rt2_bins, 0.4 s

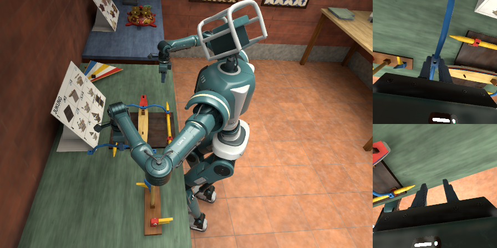R 429 -231 139, 0 -1 -100, 31 -95 1, 40. L 369 363 171, 0 0 -100, 43 -90 0, 19. Base. Camera -71 985 1062, 18 -69 -70, -94 -34 9

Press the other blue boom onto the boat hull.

0 128 128 128 128 128 128 163 120 60 122 128 128 128 255 128 128 128
